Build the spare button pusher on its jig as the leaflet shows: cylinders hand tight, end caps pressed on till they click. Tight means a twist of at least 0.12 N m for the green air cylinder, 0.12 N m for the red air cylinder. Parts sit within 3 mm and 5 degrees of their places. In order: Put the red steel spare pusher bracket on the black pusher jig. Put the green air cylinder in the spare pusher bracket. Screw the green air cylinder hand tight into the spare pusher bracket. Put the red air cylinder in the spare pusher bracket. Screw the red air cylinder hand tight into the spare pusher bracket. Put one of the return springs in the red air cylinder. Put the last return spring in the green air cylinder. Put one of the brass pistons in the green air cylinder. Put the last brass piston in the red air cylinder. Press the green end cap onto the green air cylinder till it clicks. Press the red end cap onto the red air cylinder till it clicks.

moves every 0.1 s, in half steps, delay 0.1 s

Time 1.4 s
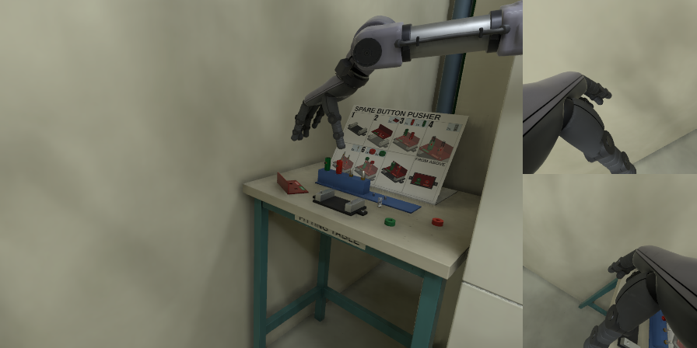C518 R530536420500600500434500576096t515488623i526605624m505606625r484606622l460602603e609475351 L353536357500600500566500425096t515512623i526395624m505394625r484394622l460398603e425504282

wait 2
Rr501490501l500498501
Rr504458494l505476507
Rr505437467l511447495
Rr503451447l512441467
Rr501479455l507464454
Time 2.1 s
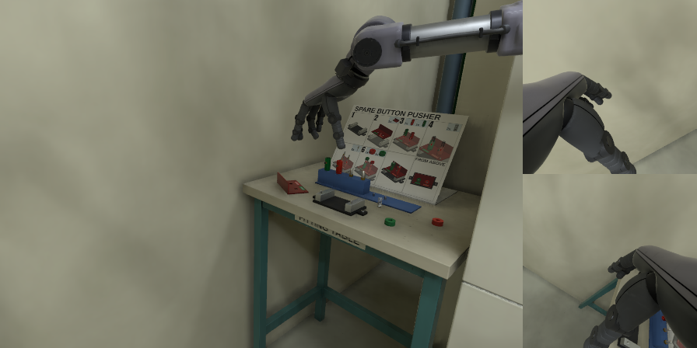C518 R530536420500600500434500576096t515488623i526605624m505606625r488560612l467573609e609475351 L353536357500600500566500424096t515512623i526395624m505394625r484394622l460398603e425504282

Rl501491467
Rr500500493l499502486
Rl500501494
R491500508500494500500t500504501i500497501m500496500 L512510498500500497500
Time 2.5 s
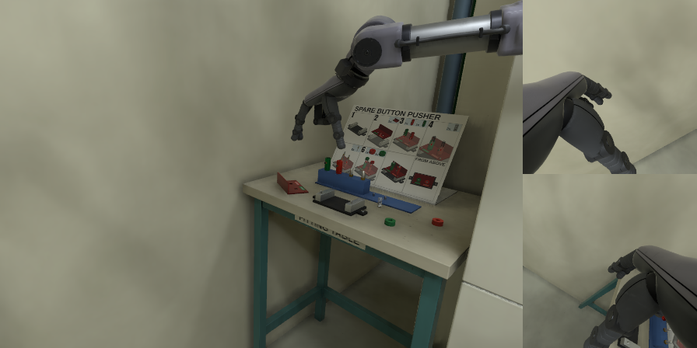C518 R530536420500600500434500576096t515488623i526605624m505606625r489540567l473538563e609475351 L353536357500600500566500424096t515512623i526395624m505394625r484394622l460398603e425504282

R477500519500486500500t500507501i499493501m500493500 L530528496499500493500
R466498528500480500500t500509501i499490501m500490500 L549546493498500488500
R463498531500478500500t500510500i499490500m500490500 L558552491498500486500
R460500531500478500500t500510500i499491500m500489500 L567556486497500484500
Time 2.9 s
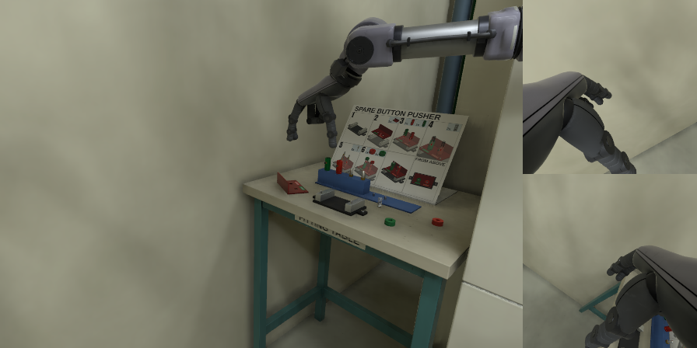C518 R526536423500600500429500570089t515495624i525597626m505599625r489540566l473538560e608479357 L359541356504600499566497425096t515512623i526395624m505394625r484394622l460398603e429505281

R459502532500478500500t500511500i499490500m500489500 L574556485499500483500
R459502529500478500500t500511500i499490500m500489500 L577554483499500483500
R459500532500476500500t500511500i499490500m500490500 L583558478497500481500
R460500531500476500500t500511500i499490500m500490500 L585558473496500480500
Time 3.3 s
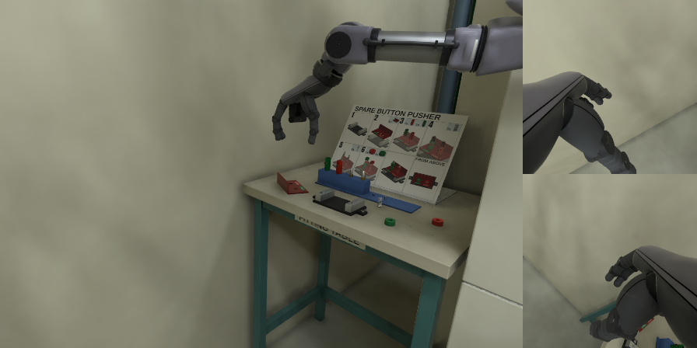C518 R518536430500600500418500558062t515508624i524585626m505585625r489540566l473538560e602487366 L374552353516599498565488425096t515512623i526395624m505394625r484394622l460398603e439508278

R460500531500478500500t500510500i499490500m500489500 L589558472496498480500
R459500529498478501500t500509500i499494500m500495500 L589552470495498481500
R459500529498476501500t500502500i500495500m500495500 L590548467495498481500
R460498531500478500500t500503500 L588542465495498481500
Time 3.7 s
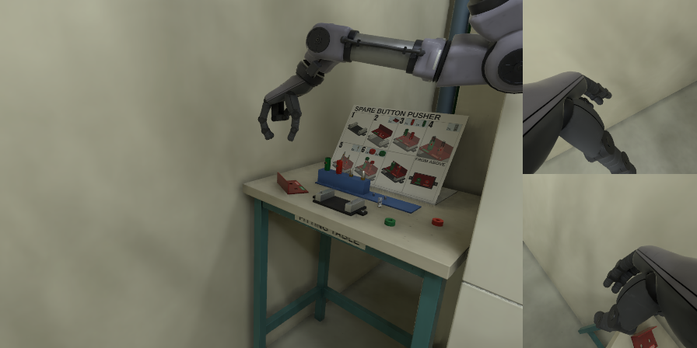C518 R510536436500600500410500543037t515521624i523573626m505573625r489540566l473538560e594494375 L392564346529596495563477426096t515512623i526395624m505394625r484394622l460398603e452509275

R459500529500478500500t500503499i500496499m500497499l500500499 L587538458495498481500
R459500529500478500500t501511498i499494498m500494498r500501498l500500497 L584536453493496482500
R460500531500478500500t500499500i500500499m500500501r500501500l500499500 L580536452493496482500
R459498532501478502500t499497501i500503501m500502501l500500501 L577532451492498484500
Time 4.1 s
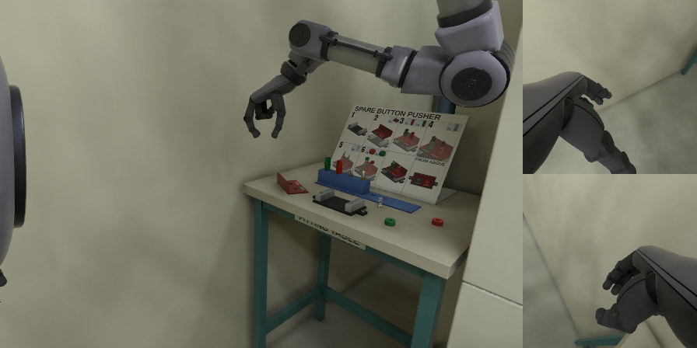C518 R502536442500600500404501528027t516526624i522567625m505568624r489540566l473538559e583501383 L411572338541591492561466428096t515512623i526395624m505394625r484394622l460398603e464507270

R460498531501478502500r500500501 L574526451492498484500
R462498529500478500500m500501500 L571522451493498485500
R464500525500478500500 L565518450493498488500
R474500519500484500500 L557516452491498489500
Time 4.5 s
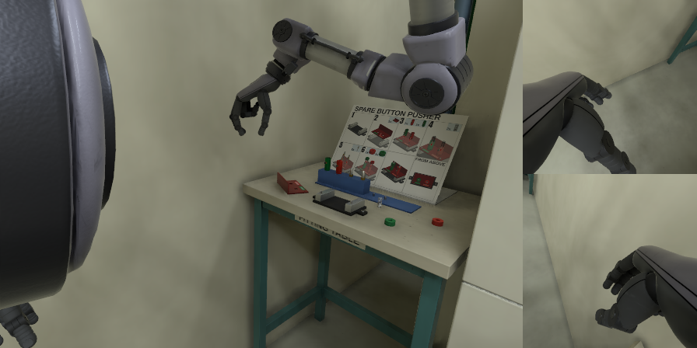C518 R493536448500600500401500512032t515523624i523570626m505570625r489540566l473538559e572505391 L427577328551585488558455432096t515512623i526395624m505394625r484394622l460398603e474503264

L551514455491500489500
L543510458492500491500
R500500500 L539506462494500492500
L528502474
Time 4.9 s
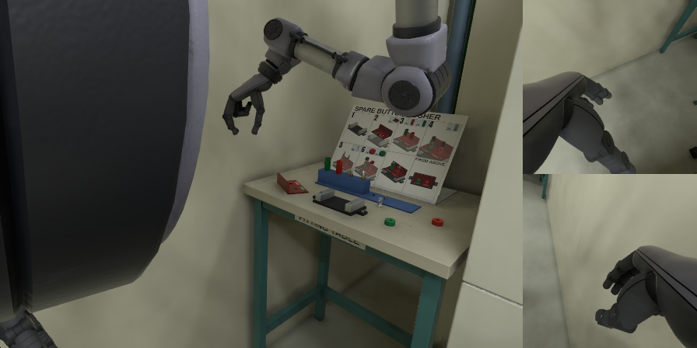C518 R490536451500600500400500505033t515523625i523571626m505570625r489540566l473538560e566506394 L438580318557581483555448435096t515512623i526395624m505394625r484394622l460398603e480499260

hold
L502500499
hold
hold
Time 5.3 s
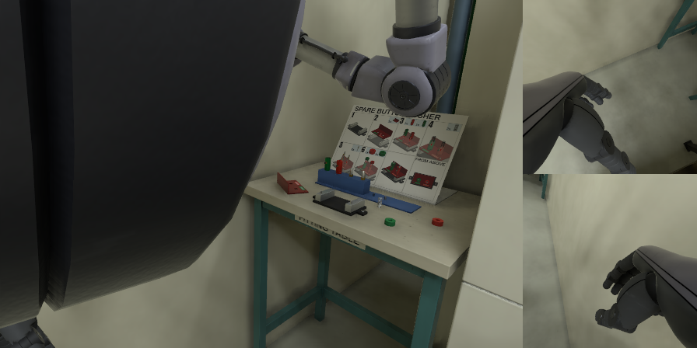C518 R490536451500600500400500505033t515523625i523571626m505570625r489540566l473538560e566506394 L441580315558579482554446436096t515512623i526395624m505394625r484394622l460398603e482498258

B504499497
B513498488
B526496475
B539493463
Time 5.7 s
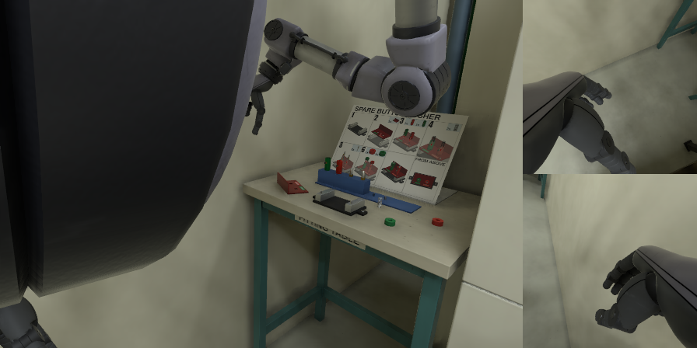C518 R491536452500600500400500506033t515523625i523571626m505570625r489540566l473538560e566506395 L440580317558579481553446435096t515512623i526395624m505394625r484394622l460398603e480498260

B550490452
B558488445
B563487440
B566487438
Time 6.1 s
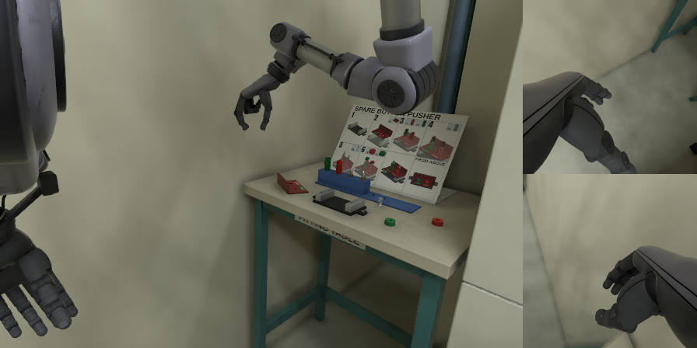C518 R497536470500600500402500519033t515523625i523570626m505570625r489540566l473538560e565506403 L430580342555579474545446429096t515512623i526395624m505394625r484394622l460398603e462498280

B565487438
B562487441
L502500499 B554489448
B545491457
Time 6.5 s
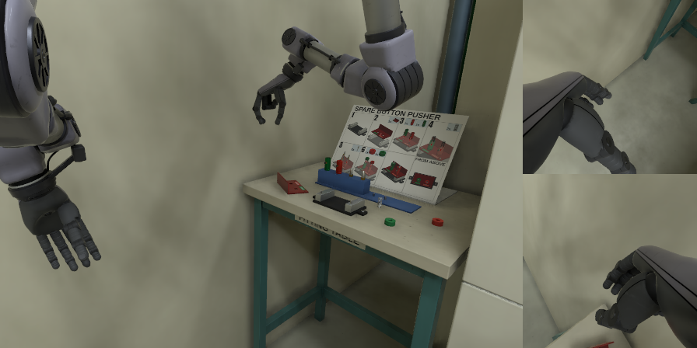C518 R509536494500600500407500536033t515523625i523570626m505570625r489540566l473538560e565506416 L421580380550579465531446422096t515512623i526395624m505394625r484394622l460398603e442498313

L500500494 B533494468
B522496479
hold
hold
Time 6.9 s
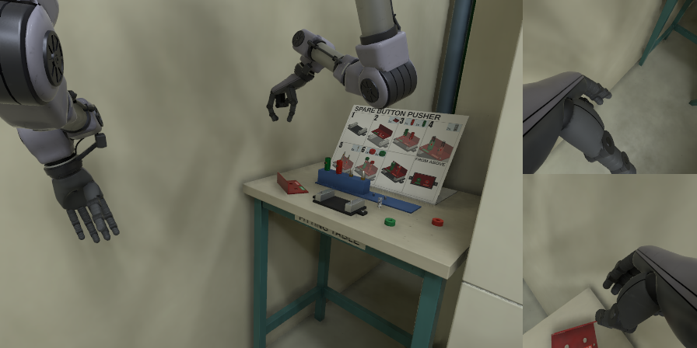C518 R519536507500600500411500545033t515523625i523570626m505570625r489540566l473538560e566506423 L419580402546579460523446419096t515512623i526395624m505394625r484394622l460398603e433498333

hold
hold
hold
hold
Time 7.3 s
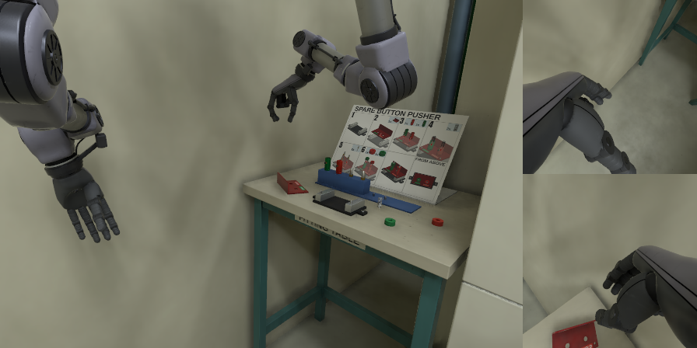C518 R519536506500600500411500545033t515523625i523570626m505570625r489540566l473538560e565506423 L419580401546579460523446419096t515512623i526395624m505394625r484394622l460398603e433498333

R500504500500498500500
R502524506500488500500
R506550513500474500500
R508578522500458500500
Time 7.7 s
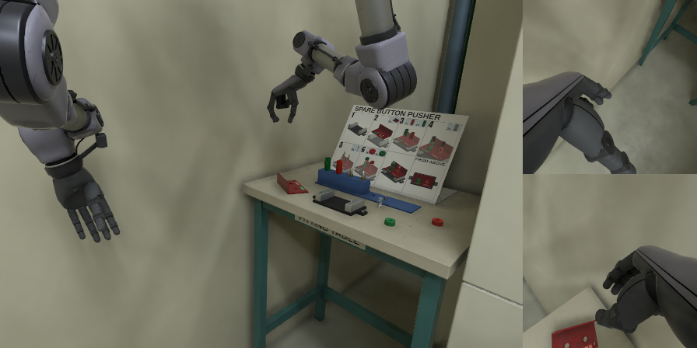C518 R519538507500600500409500542033t515523625i523570626m505570625r489540566l473538560e565506424 L419580401546579460523446419096t515512623i526395624m505394625r484394622l460398603e433498333

R509596529500448500500
R510604531500444500500
R510608528500442500500
R510604521502444499500
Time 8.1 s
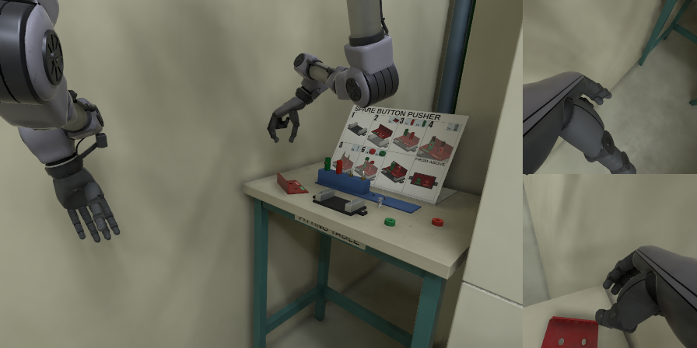C518 R521557512500600499400500509033t515523625i523570626m505570625r489540566l473538560e559506434 L419580402546579460523446419096t515512623i526395624m505394625r484394622l460398603e433498333

R507602515502446499500
R504582507502458499500
R500562503500470500500
R500534500500484500500
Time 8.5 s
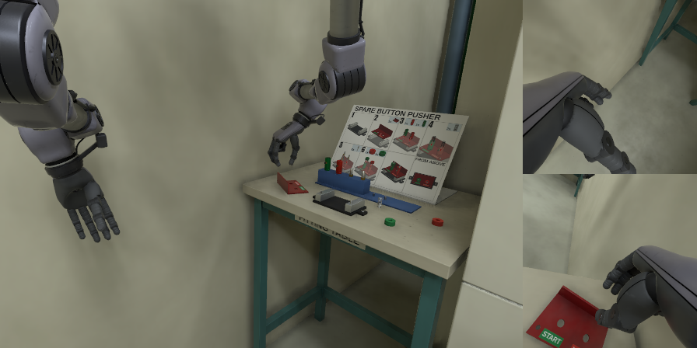C518 R522577516500600500404500473033t515523625i523570626m505570625r489540566l473538560e547503450 L419580402546579460523446419096t515512623i526395624m505394625r484394622l460398603e433498333

R500512500
hold
hold
R497516497
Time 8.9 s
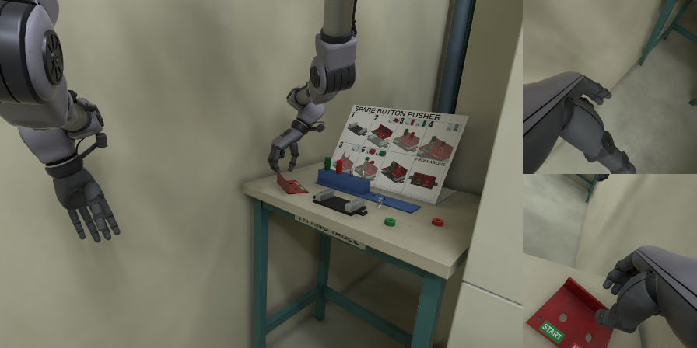C518 R522581516500600500406499466033t515523625i523570626m505570625r489540566l473538560e543502454 L419580402546579460523446419096t515512623i526395624m505394625r484394622l460398603e433498333

R496532495502502499500
R493544495
R496544498
R498538501
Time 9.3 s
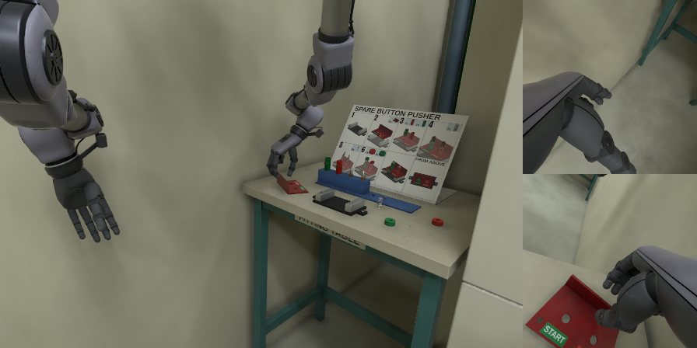C518 R521587515500600500406500467033t515523625i523570626m505570625r489540566l473538560e541501456 L419580401546579460523446419096t515512623i526395624m505394625r484394622l460398603e433498333

R498528501
R498516501
hold
hold
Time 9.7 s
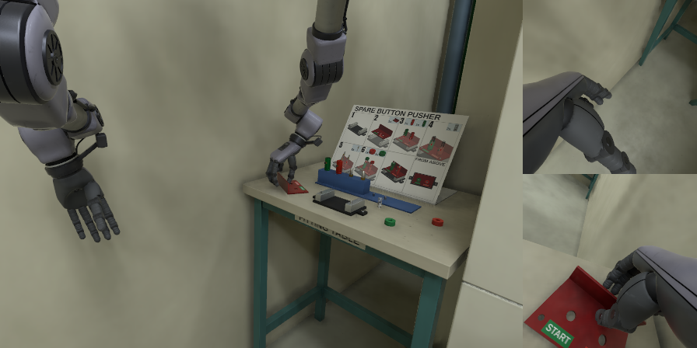C518 R521593515500600500406500467033t515523625i523570626m505570625r489540566l473538560e538497462 L419580402546579460523446419096t515512623i526395624m505394625r484394622l460398603e433498333

R502500499t500503500i500497500m500498500
Rt500506500i499494500m500495500
Ri499493500m500495500
Rt500505500i499493500m500495500
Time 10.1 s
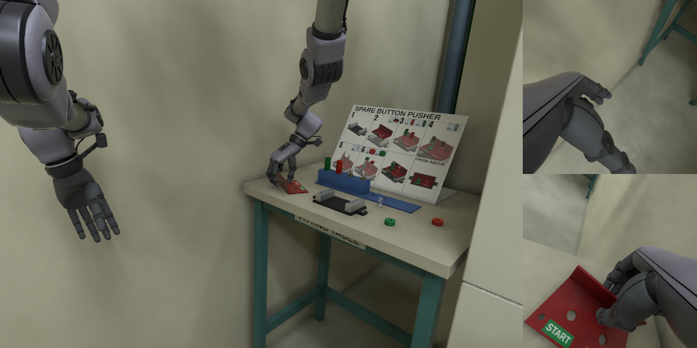C518 R521593515500600500406500467027t515526625i522568626m505568625r489540566l473538560e538497462 L419580402546579460523446419096t515512623i526395624m505394625r484394622l460398603e433498333

Rt500505500i499493500m500495500
Rt500504500i499493500m500495500
Rt500505500i499493500m500495500
Rt500505500i499493499m500495500
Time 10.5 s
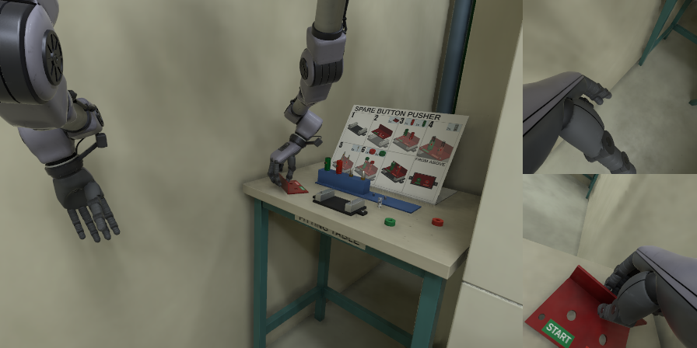C518 R521593515500600500406500467013t515532625i521559626m505561626r489540566l473538560e538497462 L419580402546579460523446419096t515512623i526395624m505394625r484394622l460398603e433498333

Rt500505500i499494499m500494500
Rt500505500i500498499m500494500
Rt500502500m500494500
Rt501509497i499493498m500497498
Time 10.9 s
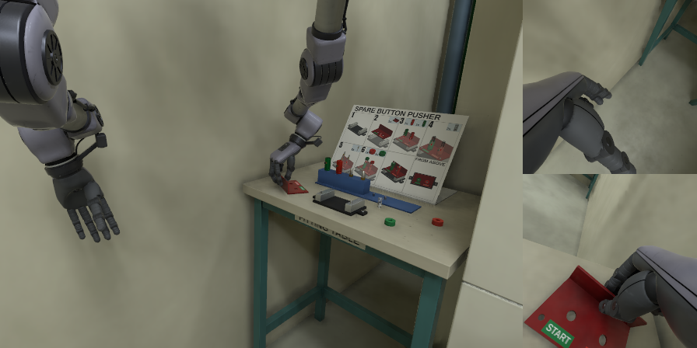C518 R521593515500600500406500467003t515537625i521554626m505554626r489540566l473538560e538497462 L419580402546579460523446419096t515512623i526395624m505394625r484394622l460398603e433498333

Rt503524489i499484494m500491493r500500497l500500498
Rt505537479i498477489m500484489
Rt506539476i498476487m500483489r500500497l500500497
R498496501t506539477i498475487r500500497
